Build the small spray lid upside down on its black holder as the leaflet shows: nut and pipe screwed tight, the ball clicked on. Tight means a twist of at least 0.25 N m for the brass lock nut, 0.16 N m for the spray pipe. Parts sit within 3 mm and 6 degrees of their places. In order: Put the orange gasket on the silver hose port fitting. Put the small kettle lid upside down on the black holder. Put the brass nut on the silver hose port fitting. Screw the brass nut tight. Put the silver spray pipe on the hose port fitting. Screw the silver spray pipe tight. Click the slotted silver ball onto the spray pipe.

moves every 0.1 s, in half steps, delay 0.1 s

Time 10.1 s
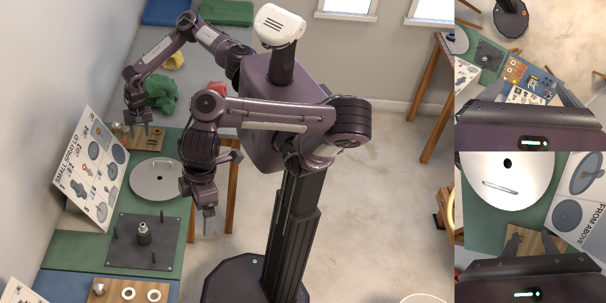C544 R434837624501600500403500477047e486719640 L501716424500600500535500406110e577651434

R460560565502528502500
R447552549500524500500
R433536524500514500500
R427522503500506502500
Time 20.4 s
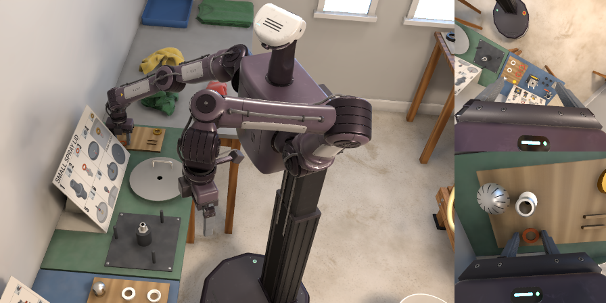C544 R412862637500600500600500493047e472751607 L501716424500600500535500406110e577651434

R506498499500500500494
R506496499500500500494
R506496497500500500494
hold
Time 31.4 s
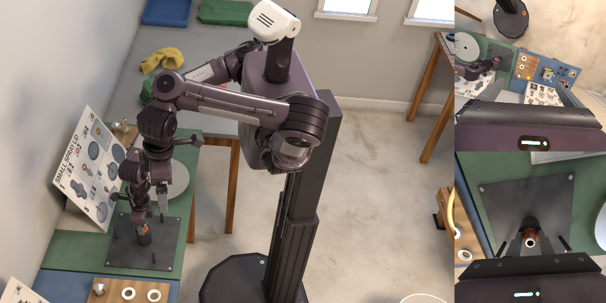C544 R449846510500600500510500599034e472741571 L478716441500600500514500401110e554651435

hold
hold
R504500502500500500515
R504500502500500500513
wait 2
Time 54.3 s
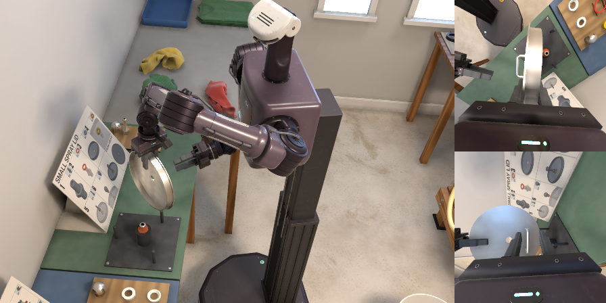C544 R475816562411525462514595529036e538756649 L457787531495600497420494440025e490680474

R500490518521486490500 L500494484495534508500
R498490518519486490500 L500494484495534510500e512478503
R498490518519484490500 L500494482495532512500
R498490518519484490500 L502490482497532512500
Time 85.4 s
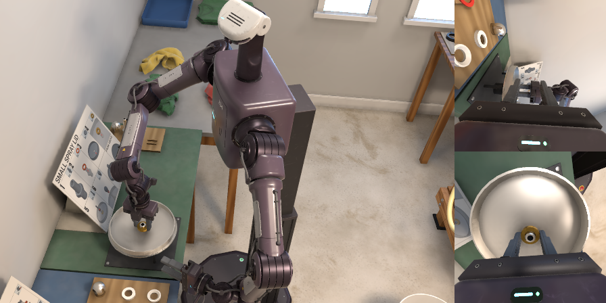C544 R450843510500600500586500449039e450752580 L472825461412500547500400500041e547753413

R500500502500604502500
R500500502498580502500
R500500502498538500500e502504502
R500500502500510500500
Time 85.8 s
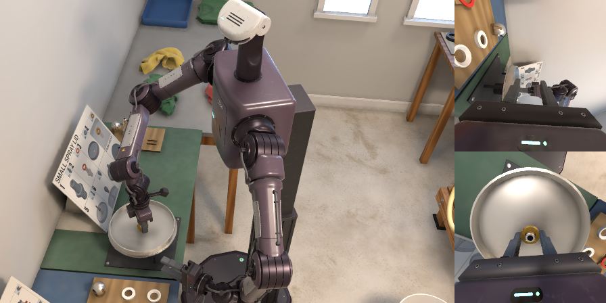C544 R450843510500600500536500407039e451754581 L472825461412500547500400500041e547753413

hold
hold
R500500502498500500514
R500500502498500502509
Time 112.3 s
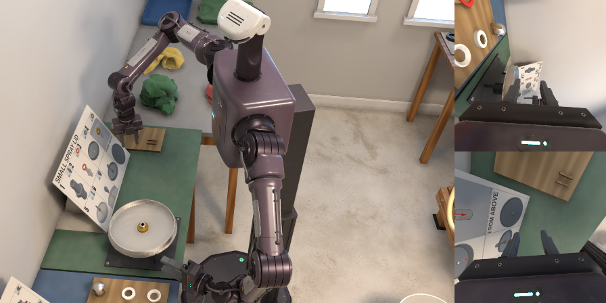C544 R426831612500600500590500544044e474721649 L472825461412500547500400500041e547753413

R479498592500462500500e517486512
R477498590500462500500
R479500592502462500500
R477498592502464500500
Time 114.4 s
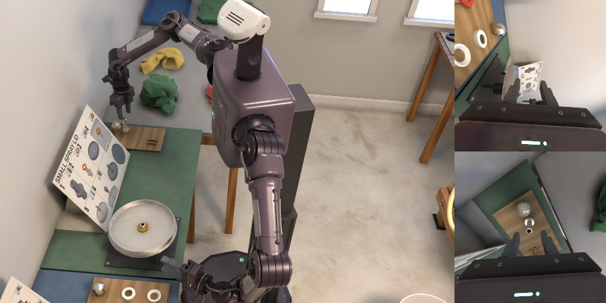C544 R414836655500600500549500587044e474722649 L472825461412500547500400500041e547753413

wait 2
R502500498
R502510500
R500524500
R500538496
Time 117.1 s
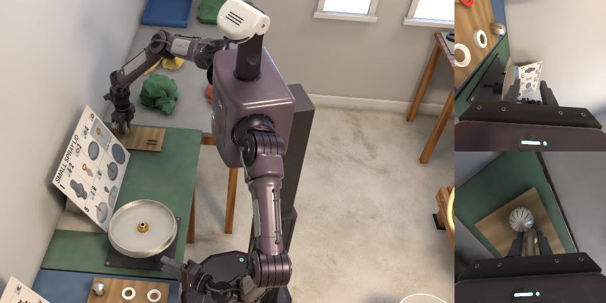C544 R413857654500600500548500588029e465734639 L472825461412500547500400500041e547753413

R504452500
R504460500
R502472500
R500484498
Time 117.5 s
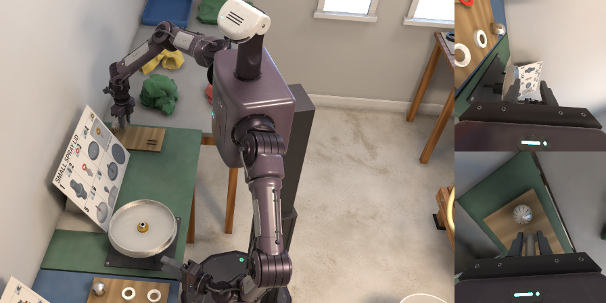C544 R414849654500600500548500588029e468728643 L472825461412500547500400500041e547753413

R502492498
hold
hold
R505484490500494502500
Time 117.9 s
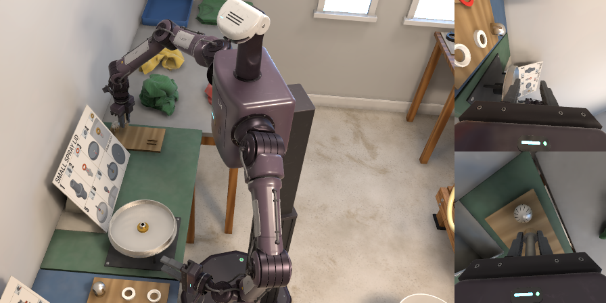C544 R414849654501600500548500588029e468728644 L472825461412500547500400500041e547753413

R510470479500488502500
R513458469500480500500
R514450457500474500500
R516448441500468500500
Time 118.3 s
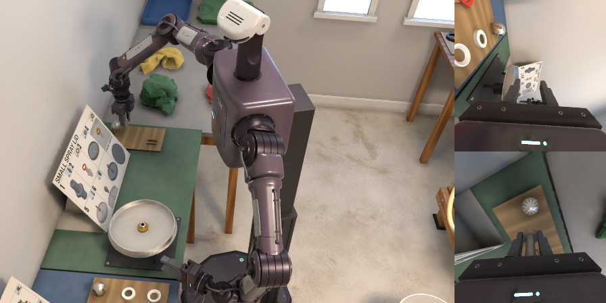C544 R416840648499600500535500594029e473722648 L472825461412500547500400500041e547753413

R521452426500464500500
R526462416500462500500
R529472410498462498500
R529484404498464498500
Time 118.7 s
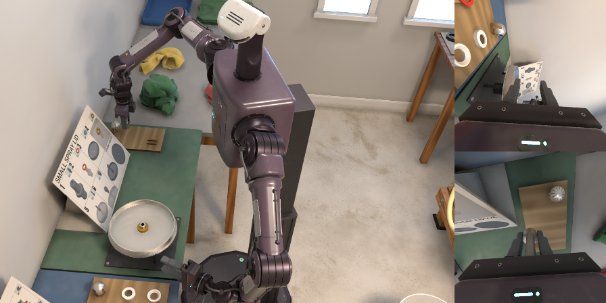C544 R421832627500600500503500600029e477719651 L472825461412500547500400500041e547753413

R530492398500464500500e479498488
R532498399500464500500e468494481
R529498400500462500500e464500477
R530496398500462500500
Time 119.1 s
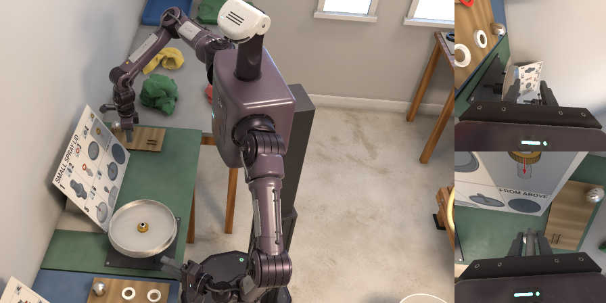C544 R427831607500600500478500597029e472718648 L472825461412500547500400500041e547753413

R532496397498464500500
R530496396498464500500
R528500396500462500500
R530502396500462500500
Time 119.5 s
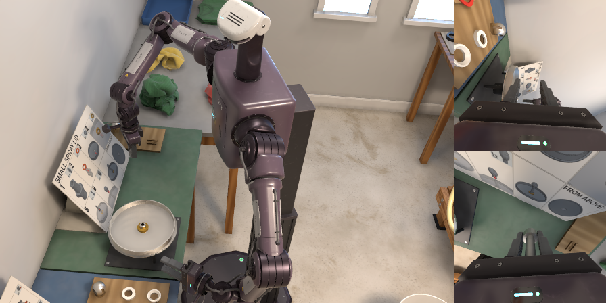C544 R433831584500600500451500587029e462721639 L472825461412500547500400500041e547753413

R532502399500464500500e442506432
R532500399500464500500
R528498396500462500500
R528498396498462500500
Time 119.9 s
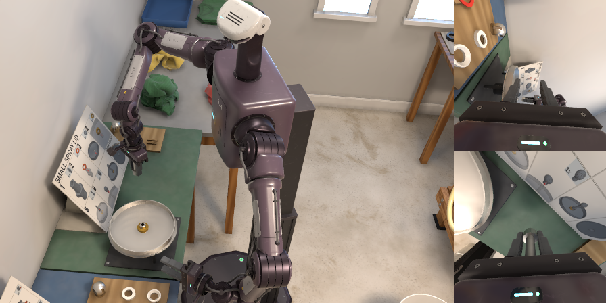C544 R440832558500600500425500566029e450723623 L472825461412500547500400500041e547753413

R528498398498464500500
R529498402500464500500
R527498404500464500500
R527500410500464500500
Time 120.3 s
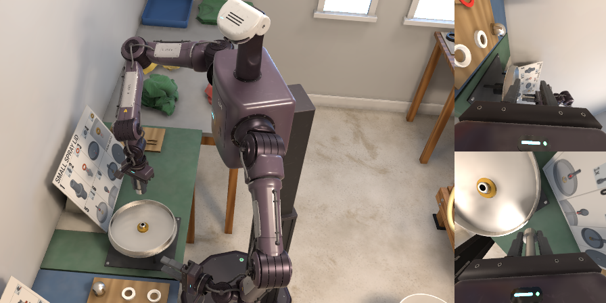C544 R445832538500600500411500546029e442726602 L472825461412500547500400500041e547753413

R524502416498464500500e487502406
R521506426498468502500e494504417
R518508439500474502500
R512506461500482500500
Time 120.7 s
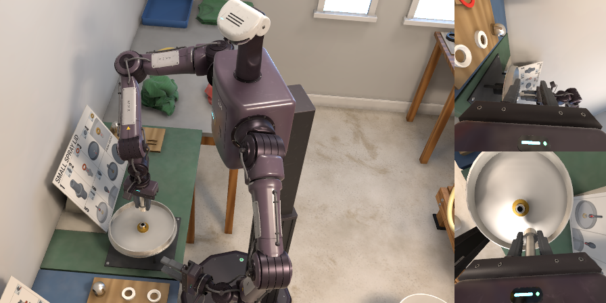C544 R450834521500600500403499523029e441727584 L472825461412500547500400500041e547753413

R508502479498488500500
R505500490498494500500
R502500496500496500500
R502498496
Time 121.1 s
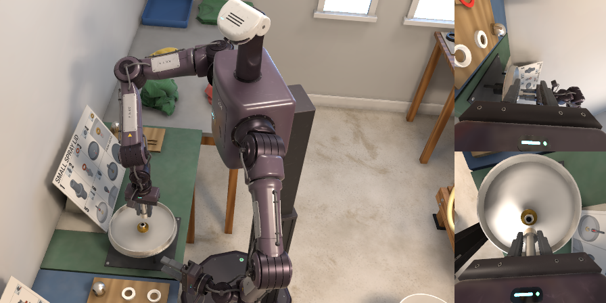C544 R451834517500600500401500516029e441728580 L472825461412500547500400500041e547753413

hold
R502498498
hold
hold
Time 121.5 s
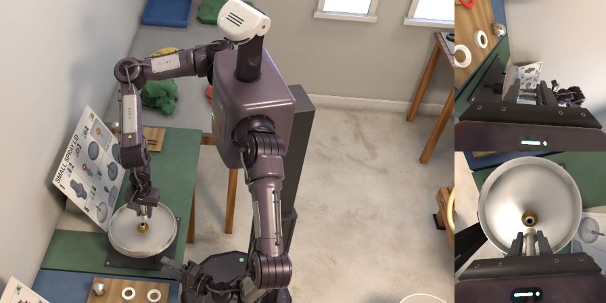C544 R451834516500600500401500516029e441728580 L472825461412500547500400500041e547753413

hold
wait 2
R501498506
hold
R499498506
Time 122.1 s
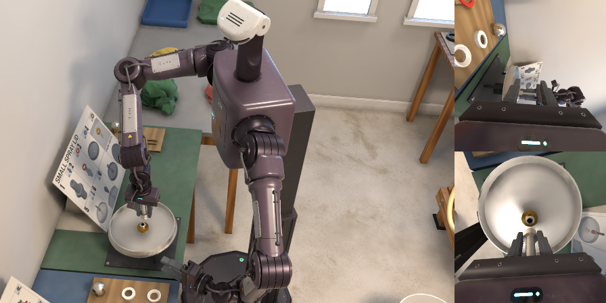C544 R451834517500600500401500516029e441728580 L472825461412500547500400500041e547753413

hold
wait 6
R502500500
R501500488
R498502474500498500500
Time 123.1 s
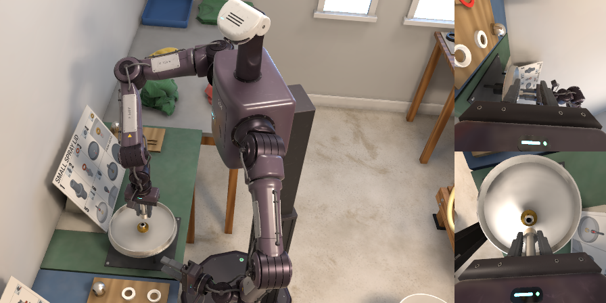C544 R451835516500600500401500516029e441728579 L472825461412500547500400500041e547753413

R497502468
R499504472
R499510486
R500514498
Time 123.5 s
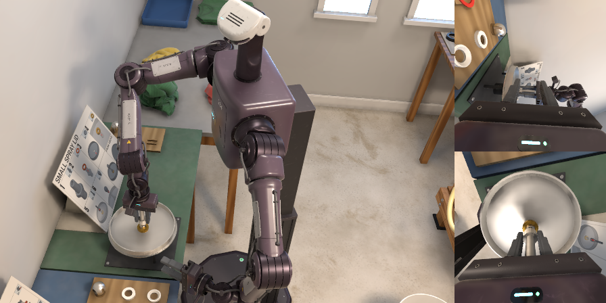C544 R450836509500600500401500515029e442730573 L472825461412500547500400500041e547753413

R500516504
R502516504
hold
R502506500
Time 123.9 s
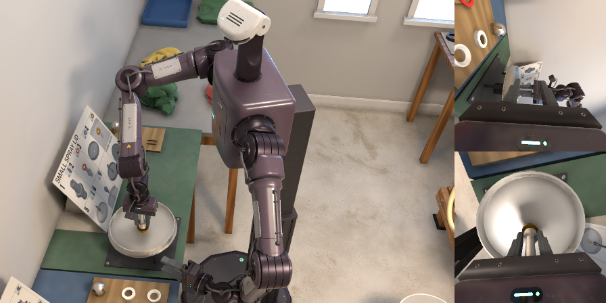C544 R450839510500600500401500515029e443731573 L472825461412500547500400500041e547753413

hold
hold
hold
R502506500498542500500
R502506500498586500500
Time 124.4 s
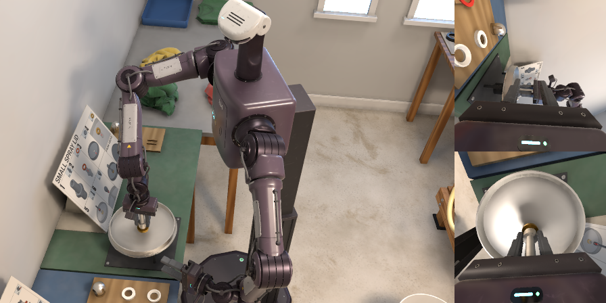C544 R450839510500600500402500520029e443733573 L472825461412500547500400500041e547753413

R502506500500598500500
R502504500500600500500
R502506500498600500500
R502506500498600502500
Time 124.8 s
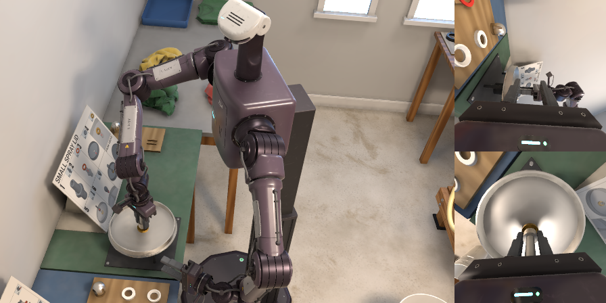C544 R450839510500600500449500586029e445740577 L472825461412500547500400500041e547753413

R502506500500600500500
R502506500498602500500
R502504500498600500500
R502504500500600500500e508518501
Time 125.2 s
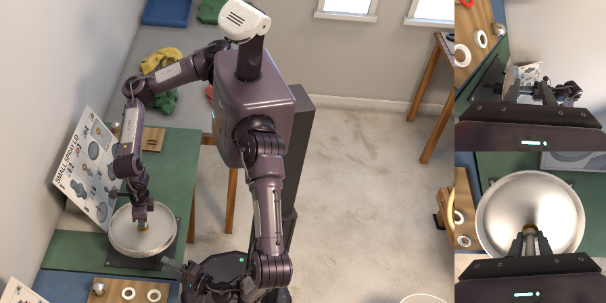C544 R450839510500600500514500599029e447747579 L472825461412500547500400500041e547753413

R502504500498602500500e502504496
R502504500498600500500e500498496
R502504500498600500500e502504496
R502504500498600500500e500502498
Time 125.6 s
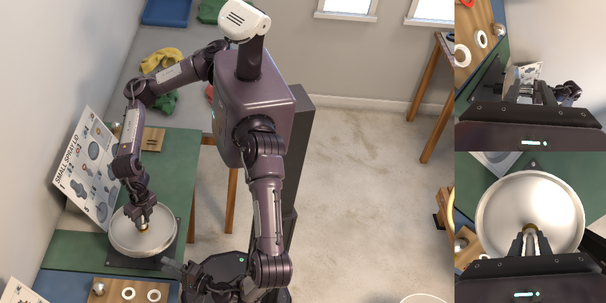C544 R450839510500600500579500562029e447747579 L472825461412500547500400500041e547753413

R500504500498600500500e502504498
R500504500498600500500e500500496
R502504500498600502500
R502504500498602502500e500502498
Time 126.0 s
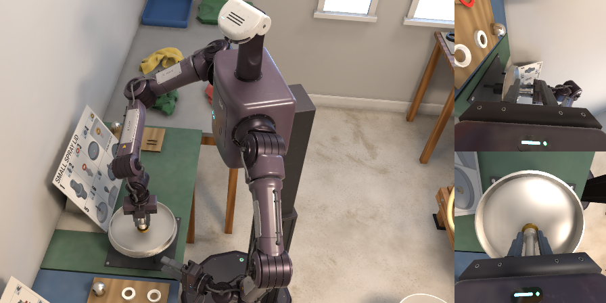C544 R450839510500600500600500490029e448748580 L472825461412500547500400500041e547753413

R502504500498602500500
R502504500500600500500e500500496
R502504500500600500500
R502504500498592500500e508516503
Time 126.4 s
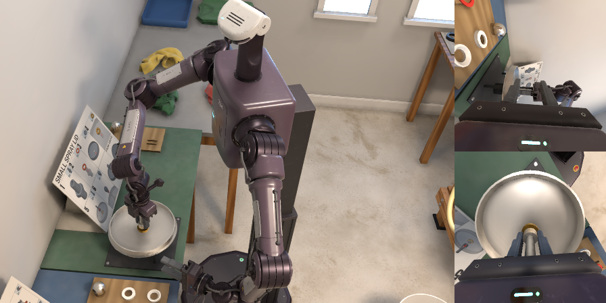C544 R450839510500600501565500424029e448748580 L472825461412500547500400500041e547753413

R502504500498558500500
hold
R502504500500504500500
hold
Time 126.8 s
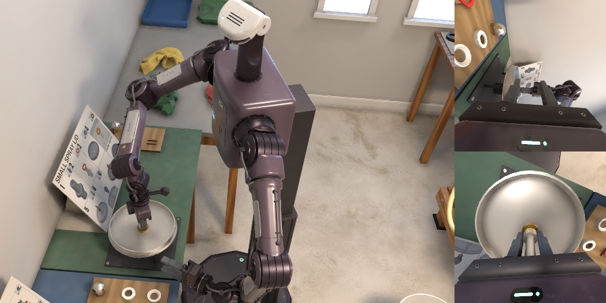C544 R450839510500600500534500406029e449749580 L472825461412500547500400500041e547753413

hold
R502504500500502500514
R502504500500502500510
hold
hold
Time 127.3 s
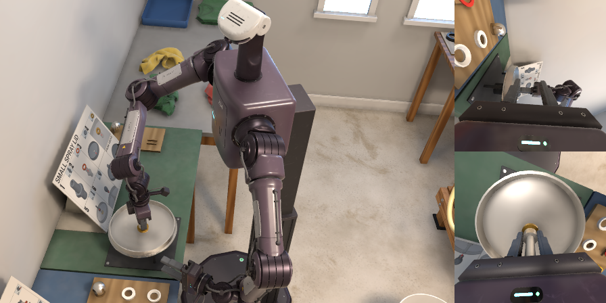C544 R450840510500600501534500406037e449750580 L472825461412500547500400500041e547753413

R502500502498492500500
R502498504498454500500
R502498504500414500500
R502498502500398502500
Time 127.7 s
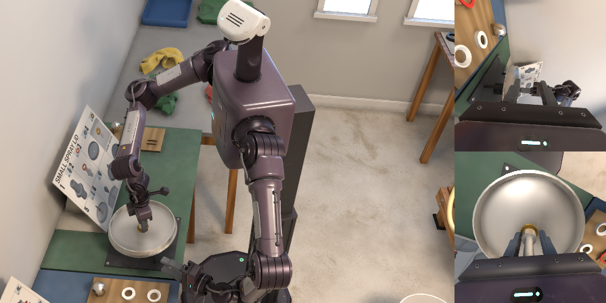C544 R450840510500600500556500417039e448747579 L472825461412500547500400500041e547753413

R500498502500396500500e485464487
R500496502500394500500
R502496500500394500500
R504498502500396500500
